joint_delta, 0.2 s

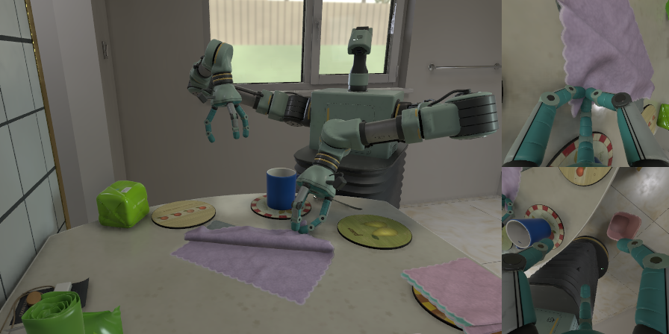R joints 120 60 -89 114 -101 115 -30, 410 -260 170, 10 23 -97, -63 -74 -23, 105, tips 0 -61 147, 53 30 146, -52 30 147. L joints 104 24 -107 113 -145 81 64, 573 41 17, 60 -13 -79, 77 -16 62, 1, tips 0 8 146, 9 -3 145, -8 -3 145. Torso joints 135. Camera 1248 339 393, -81 -51 -30, -53 85 -1

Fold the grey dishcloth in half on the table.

Rt500500500i500500500m499501500 L537483511488517548514499t500493496i491504495m510504495
